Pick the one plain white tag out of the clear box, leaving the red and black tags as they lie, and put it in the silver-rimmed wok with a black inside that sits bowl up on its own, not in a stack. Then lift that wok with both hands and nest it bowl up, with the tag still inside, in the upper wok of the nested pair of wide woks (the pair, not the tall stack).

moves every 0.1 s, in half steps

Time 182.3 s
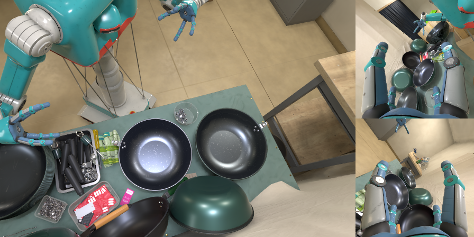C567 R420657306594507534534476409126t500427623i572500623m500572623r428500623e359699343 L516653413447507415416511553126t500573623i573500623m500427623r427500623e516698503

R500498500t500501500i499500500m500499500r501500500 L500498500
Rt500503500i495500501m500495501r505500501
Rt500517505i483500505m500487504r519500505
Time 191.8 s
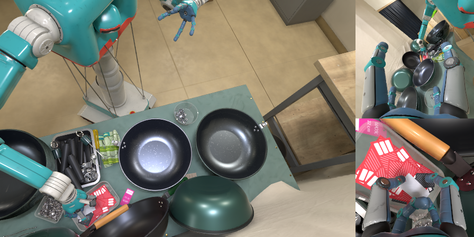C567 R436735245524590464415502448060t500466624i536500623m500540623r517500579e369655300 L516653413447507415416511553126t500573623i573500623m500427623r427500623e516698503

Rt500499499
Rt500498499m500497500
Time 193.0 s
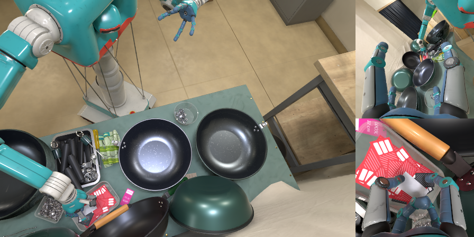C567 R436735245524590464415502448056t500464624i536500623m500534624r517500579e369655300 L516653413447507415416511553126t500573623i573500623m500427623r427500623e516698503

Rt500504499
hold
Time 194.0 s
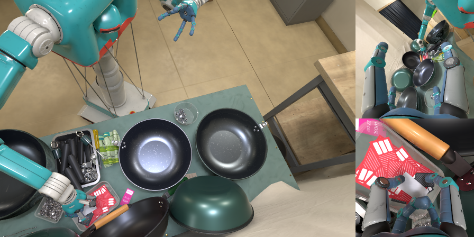C567 R436735244524591465415502448056t500465623i536500623m500534624r517500579e369655300 L516653413447507415416511553126t500573623i573500623m500427623r427500623e516698503

hold
hold
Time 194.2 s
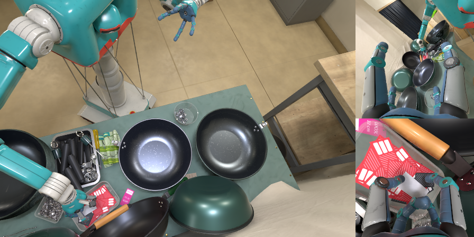C567 R436735244524591465415502448057t500464623i536500623m500534624r517500579e369655300 L516653413447507415416511553126t500573623i573500623m500427623r427500623e516698503

Rt500503499
Rt500504499
hold
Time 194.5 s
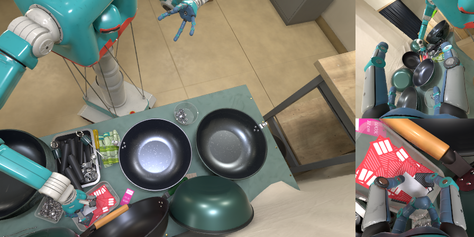C567 R436735244524591465415502448057t500465623i536500623m500534623r517500579e369655300 L516653413447507415416511553126t500573623i573500623m500427623r427500623e516698503

Rt500504500
hold
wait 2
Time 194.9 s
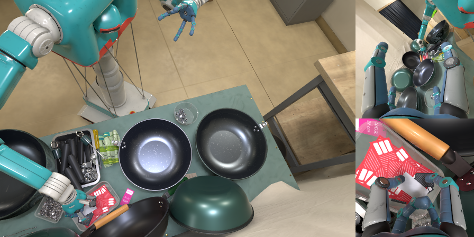C567 R436735244524591465415502448056t500465624i536500623m500535624r517500579e369655300 L516653413447507415416511553126t500573623i573500623m500427623r427500623e516698503

hold
hold
R498494501
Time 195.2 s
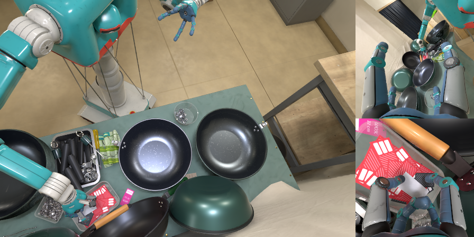C567 R436735244524591465415502448056t500465624i536500623m500535624r517500579e369655300 L516653413447507415416511553126t500573623i573500623m500427623r427500623e516698503

R498492501
R500490500
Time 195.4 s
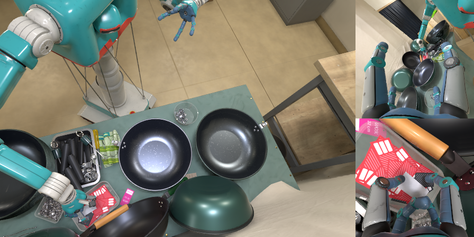C567 R436734244524591465415502448056t500465624i536500623m500535624r517500579e369655300 L516653413447507415416511553126t500573623i573500623m500427623r427500623e516698503

R500482500
R500470500
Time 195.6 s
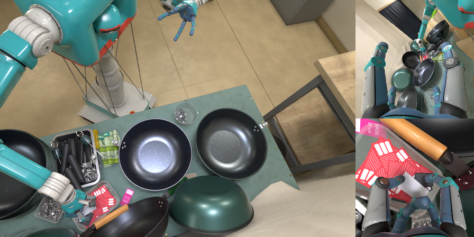C567 R436733244524591465415503448056t500465624i536500623m500535624r517500579e369654300 L516653413447507415416511553126t500573623i573500623m500427623r427500623e516698503

R498456501
R499450503
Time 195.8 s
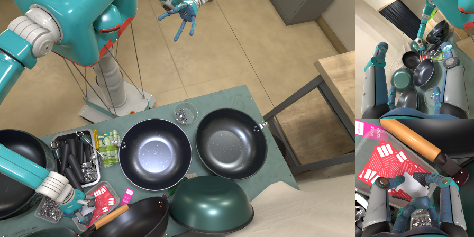C567 R436729244524591465415502448056t500465624i536500623m500535624r517500579e369650300 L516653413447507415416511553126t500573623i573500623m500427623r427500623e516698503

R499466503
R500484500
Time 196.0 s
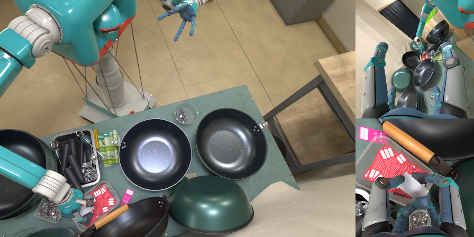C567 R436725245524591465415502448056t500465624i536500623m500535624r517500579e368647300 L516653413447507415416511553126t500573623i573500623m500427623r427500623e516698503

R499496498
hold
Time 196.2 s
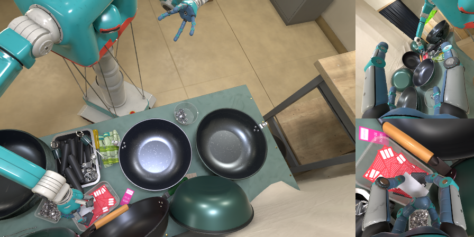C567 R436725244524591465415502448056t500465624i536500623m500535624r517500579e368647300 L516653413447507415416511553126t500573623i573500623m500427623r427500623e516698503

R501494502500498500500 L499500498t500496500i496500500m500504500r504500500
R511476510498494501500 L495510485502498495500t500488500i488500500m500512500r512500500
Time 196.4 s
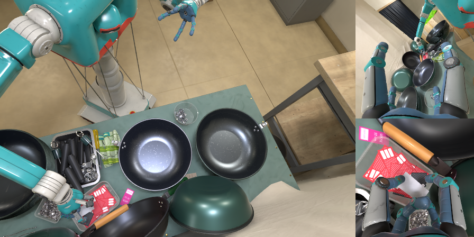C567 R436725244524591465415502448056t500465624i536500623m500535624r517500579e368647300 L516653413447507415416511553126t500573623i573500623m500427623r427500623e516698503

R522454521497490499500 L493522468506496489500t500488500i488500500m500512500r512500500
R538440536498484496500 L492534453510496483500t500490500i489500500m500511500r511500500
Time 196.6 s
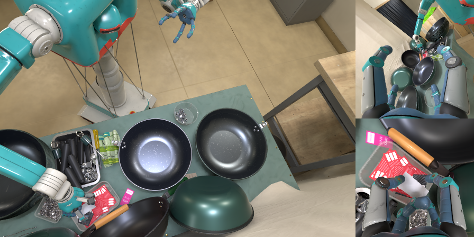C567 R439720246526590465417502444056t500465624i536500623m500535624r517500579e368643299 L515656409449511415416513552111t500562623i562500624m500438624r438500624e516698502

R552438547498478496500 L490544443511494480500t500494500i489500500m500511500r511500500
R563448558496474495500 L490546439513494479500t500495500i489500500m500511500r511500500
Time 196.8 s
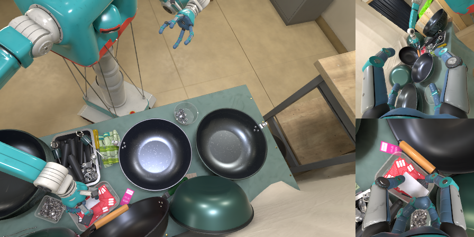C567 R444714251529590467422503438056t500465624i536500623m500535624r517500579e368638299 L514661403451518414416517551101t500558624i557500624m500443624r443500624e517698500

R568462564496474495500 L490548439513492479500t500495500i489500500m500511500r511500500
R571478567496472495500 L490548437513492479500t500494500i489500500m500511500r511500500
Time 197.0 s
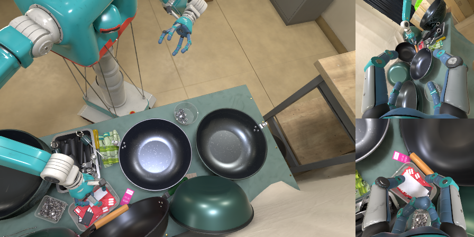C567 R452710258534588468428503430056t500465624i536500623m500535624r517500579e370637299 L513667397455525414416521550091t500555624i550500623m500450623r450500623e518697496

R572490569496472495500 L488548438513494479500t500493500i489500500m500511500r511500500
R572496569496472495500 L490546439512494477500t500492500i490500500m500510500r510500500e501498458
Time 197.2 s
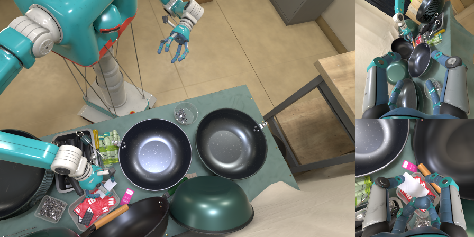C567 R460709266539587471436502423056t500465624i536500623m500535624r517500579e372640298 L512673390459532415417525549080t500550624i543500624m500457624r457500624e519696493

R573498571498472495500 L490546439512492477500t500491500i495500500m500505500r505500500
R573498571497472493500 L488546438513492479500t500491500i496500500m500504500r504500500
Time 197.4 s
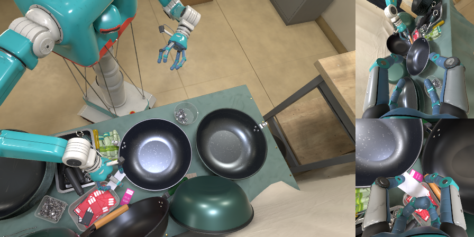C567 R468709273543586474445503417056t500465624i536500623m500535624r517500579e375645296 L511678383465539415418530548070t500545624i539500624m500461624r461500624e518696488

R573496571495472493500 L488548438513494479500t500500499
R573498571496472495500 L489548439511494480500t500492498i485500496m500515496r515500496
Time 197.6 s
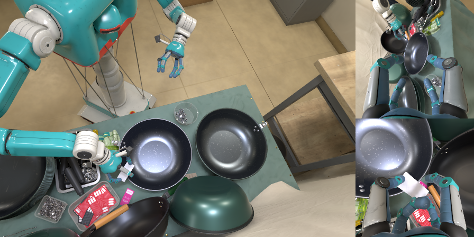C567 R476709281548585477454502411056t500465624i536500623m500535624r517500579e379651296 L510684376470546416419534548065t500541623i537500624m500463624r463500624e518695483

R572504569496472495500 L489546439510492478500t500496500i499500500m500501500r501500500
R569520566496474495500 L489548439512492477500t500491499i490500498m500510498r510500498e485494447
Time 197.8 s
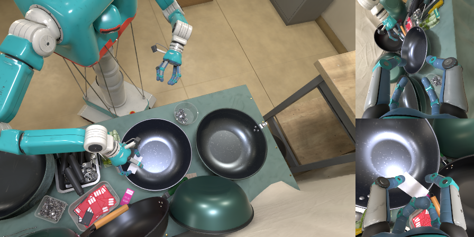C567 R484709289552584481463501407056t500465624i536500623m500535624r517500579e385657295 L509690369476551417421539547054t500537622i530500622m500470622r470500622e518695478

R562540560496478495500 L488548438513494479500t500499501i506500501m500494501r494500501e482494445
R550562548498486496500 L489550439511494480500
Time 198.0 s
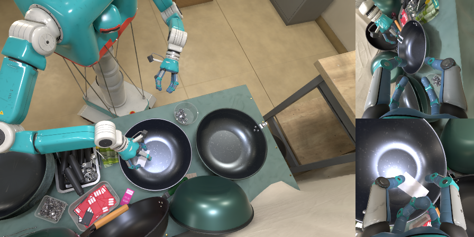C567 R491714295554582484471500404056t500465624i536500623m500535624r517500579e390664296 L508696363482556420423543548051t500535623i530500622m500470622r470500622e516694472

R538578536499490498500 L489550441511494480500
R526582524 L490550448512494482500
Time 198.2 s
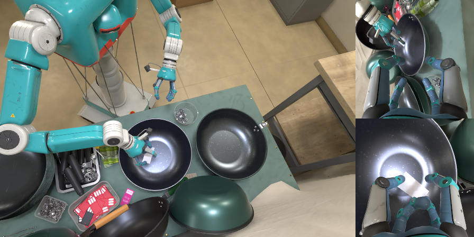C567 R496722299555582486475500403056t500465624i536500623m500535624r517500579e395671298 L507702356488561421426547548058t500536623i535500623m500465623r465500623e514693466

R518580516 L491546454510494483500
R511570510 L493540464507496486500
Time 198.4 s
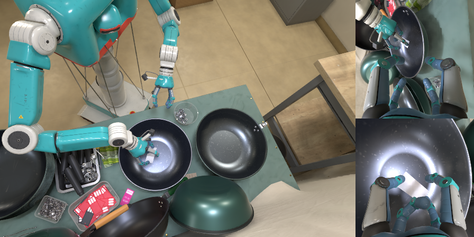C567 R498731301555582486475500403056t500465624i536500623m500535624r517500579e397677301 L506707351494564424428550548059t500536623i536500623m500464623r464500623e512692461

R509556509 L493532470504496489500
R505538507 L495524478504498494500e481500478
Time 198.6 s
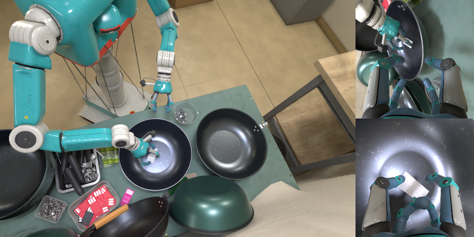C567 R499738302555582486475500403056t500465624i536500623m500535624r517500579e399680303 L506711348497566425429552548059t500536623i536500623m500464623r464500623e511691458

R502526505 L496514486502498495500
L498506495503498497500
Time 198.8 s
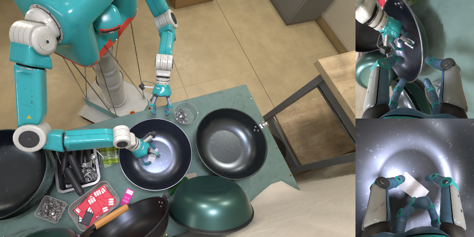C567 R499742303556582486475500403056t500465624i536500623m500535624r517500579e399682304 L506713346499567425430553548059t500536623i536500623m500464623r464500623e509691457

hold
R500496500 L500496500500500500500
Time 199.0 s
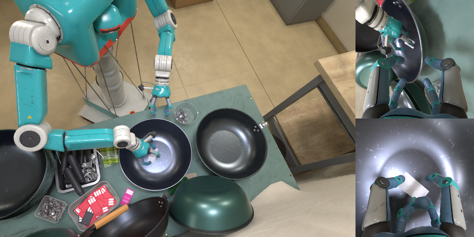C567 R499742303556582486475500403056t500465624i536500623m500535624r517500579e399683304 L505714345499567426430552548059t500536623i536500623m500464623r464500623e509691456

hold
Rt500499500m500501500r491500518
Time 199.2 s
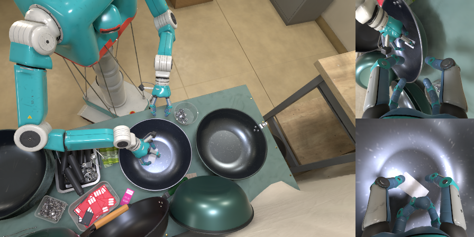C567 R499742303556582486475500403056t500465624i536500623m500535624r517500579e399683304 L506714345499567426430553548059t500536623i536500623m500464623r464500623e509691456

Rt500491500i507500500m500510500r455500542
R498492501t500489499m500511499r448500539
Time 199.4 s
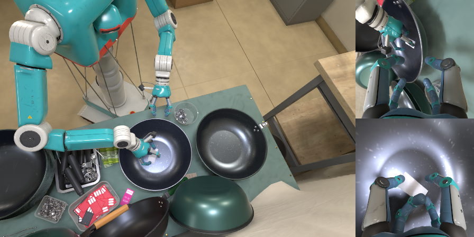C567 R500742303556582486475500403061t500463624i537500623m500537624r508500599e399683304 L506714345499567426430553548059t500536623i536500623m500464623r464500623e509691456

R498480501t500493500m500507500
R497466499t500499500r470500507
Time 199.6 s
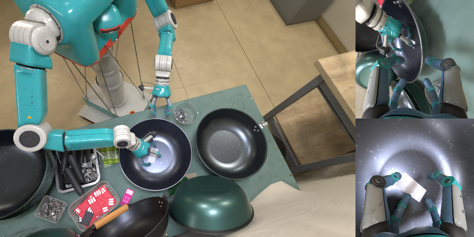C567 R499740303556582486475500403075t500456623i542500623m500543623r475500620e399682304 L506714345499567426430553548059t500536623i536500623m500464623r464500623e509691456

R491448495501502497500r477500503 L498496501
R483430492500504496500m500499500r486500501
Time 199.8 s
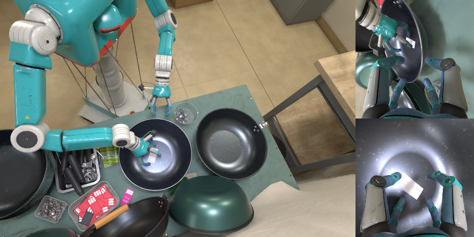C567 R499736302556582486475501403074t500456623i543500623m500544623r460500623e398680302 L506714345499567426430553548059t500536623i536500623m500464623r464500623e509691456

R471418489501506493500r496500500
R460410485502510490500r501500500
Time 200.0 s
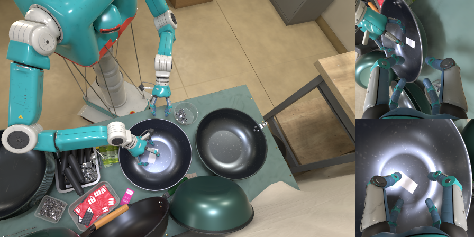C567 R496727301558580485473501404074t500457623i543500623m500543623r455500623e394675300 L506714345499567426430553548059t500536623i536500623m500464623r464500623e509691456

R446416478501512488500
R435430472501514487500
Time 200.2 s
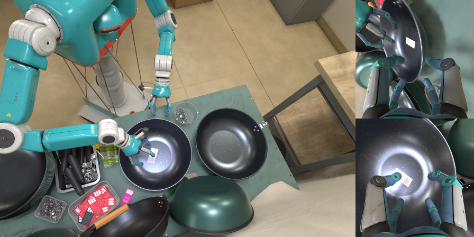C567 R492720299560579483469503405073t500457623i543500623m500543623r456500623e387669299 L506714345499567426430553548059t500536623i536500623m500464623r464500623e509691456

R421454465502514486500e412446508
R416476463502514486500
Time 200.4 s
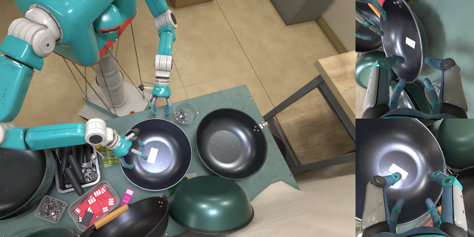C567 R483713295563575480463506407073t500457623i543500623m500543623r456500623e377663299 L506714345499567426430553548059t500536623i536500623m500464623r464500623e509691456

R421492465501512488500
R432500469500510491500
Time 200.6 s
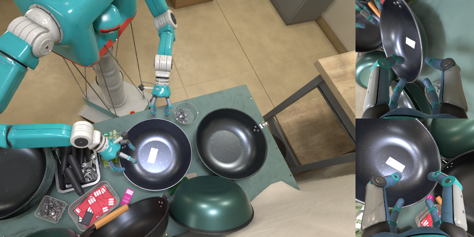C567 R474712291565572477459508409073t500457623i543500623m500543623r457500623e368658302 L505714345499567426430553548059t500536623i536500623m500464623r464500623e509691456

R447504475501508493500
R461504480499506494500
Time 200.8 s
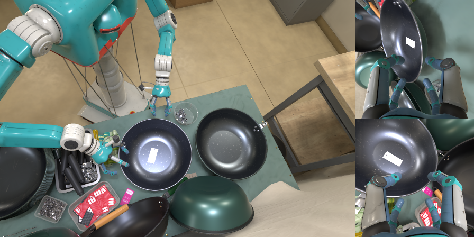C567 R468713288567570476457510410073t500457623i543500623m500543623r457500623e363655304 L506714346499567426430553548059t500536623i536500623m500464623r464500623e509691456

R477502488
hold
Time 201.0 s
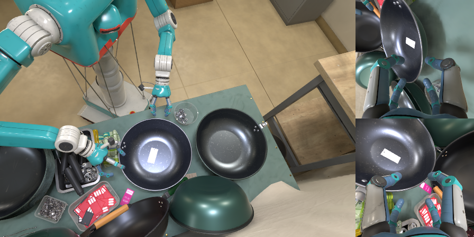C567 R465713286567569475456510411073t500457623i543500623m500543623r457500623e360655305 L506714346499567426430553548059t500536623i536500623m500464623r464500623e509691456

hold
hold
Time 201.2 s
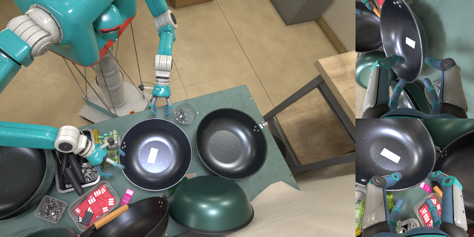C567 R465713286567569474456510411073t500457623i543500623m500543623r457500623e360655305 L506714346499567426430553548059t500536623i536500623m500464623r464500623e509691456

hold
R501508502t500505500i495500500m500495500r505500500 L494508501t500497500i497500500m500503500r503500500
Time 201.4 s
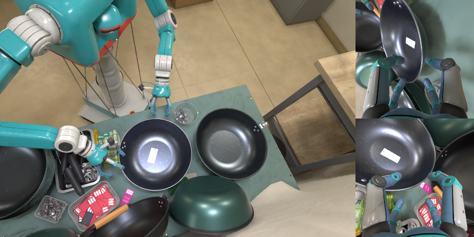C567 R465713286567569474456510411073t500457623i543500623m500543623r457500623e360655305 L506714346499567426430553548059t500536623i536500623m500464623r464500623e509691456

R503522501 L490520498t500491498i489500498m500511498r511500498
R504532500t500505500i495500500m500495500r505500500 L487530495t500496499i496500499m500504499r504500499
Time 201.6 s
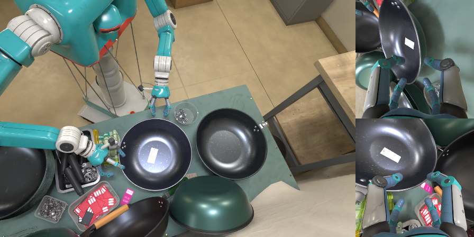C567 R466716286567569474456510411067t500460623i540500623m500540623r460500623e361657306 L505716345499567426430553548052t500533623i533500623m500467623r467500623e508692456

R507536501t500505500i495500500m500495500r505500500 L486534493t500502500i502500500m500498500r498500500
R511534500t500504499i495500499m500495499r505500499 L489530490t500504501i505500501m500495501r495500501
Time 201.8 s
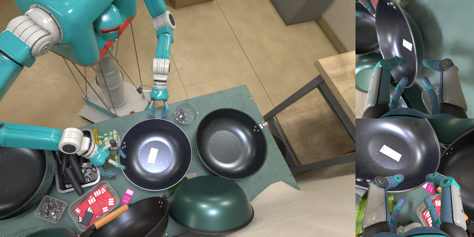C567 R466720286567569475456510411062t500463623i538500623m500538623r462500623e362661306 L503720345499567426430553548049t500532622i531500622m500469622r469500622e506693456

R512526497t500514496i480500494m500480494r520500494 L494522485
R512518497t500505499i494500499m500494499r506500499 L497516488
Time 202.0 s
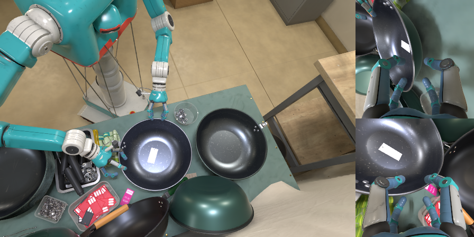C567 R468723286567569474456510411050t500468622i531500622m500531622r468500622e363665307 L503723343499567426430553548054t500534623i534500623m500466623r466500623e505693455

R509512496t500498501i503500501m500503501r497500501 L499512492
R504504498 L498504495
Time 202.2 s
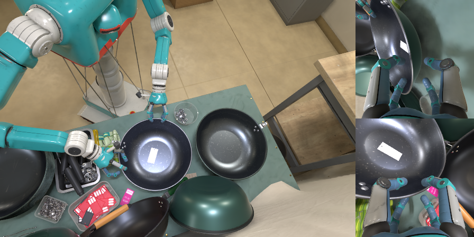C567 R469725286567569475456510411046t500470622i529500622m500529622r471500622e364666307 L503725342499567426430553548055t500534623i534500623m500466623r466500623e504692454

Rt500496501
hold
